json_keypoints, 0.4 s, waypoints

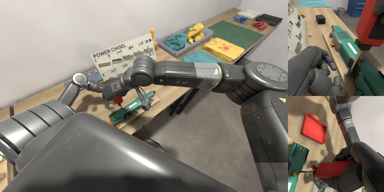R 220 256 204, 28 32 -91, -72 69 2, 30, tips 15 24 124, 20 68 125, 6 69 125, -12 68 122, -28 63 109. L 240 316 63, -33 -58 -74, -87 49 0, 5, tips 17 -32 107, 18 -61 108, 6 -43 74, -10 -41 66, -21 -39 59. Base. Head 26 57. Camera 53 34 593, 48 23 -84, 43 -90 0
{"right": {"points": [186.8, 217.5, 313.3, 237.6, 238.4, 203.8, 202.0, 272.8, 205.0], "thumb": [15.2, 24.1, 124.1], "index": [20.4, 68.1, 125.5], "middle": [5.6, 69.1, 125.3], "ring": [-11.6, 68.2, 121.7], "little": [-27.6, 63.2, 109.4]}, "left": {"points": [280.1, 385.9, 152.2, 229.3, 322.2, 63.2, 251.4, 309.8, 63.1], "thumb": [17.5, -32.2, 106.9], "index": [17.8, -61.5, 108.1], "middle": [6.3, -43.4, 73.9], "ring": [-9.6, -40.6, 66.3], "little": [-20.9, -38.8, 59.3]}, "base": [0.0, 0.0, 0.000], "head": [0.450, 1.000]}

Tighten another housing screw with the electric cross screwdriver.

{"right": {"points": [186.4, 218.6, 311.6, 232.2, 243.4, 202.1, 207.4, 267.8, 202.7], "thumb": [18.9, 60.9, 109.1], "index": [19.8, 46.4, 117.7], "middle": [5.6, 57.1, 121.1], "ring": [-12.3, 64.2, 120.8], "little": [-27.8, 62.8, 109.1]}, "left": {"points": [280.5, 387.0, 152.5, 229.7, 323.3, 63.5, 251.8, 310.8, 63.4], "thumb": [17.5, -33.0, 106.1], "index": [17.7, -61.3, 108.1], "middle": [6.2, -43.8, 73.2], "ring": [-9.6, -40.6, 66.4], "little": [-20.9, -38.6, 59.4]}, "base": [0.1, -0.1, 0.000], "head": [0.446, 0.999]}
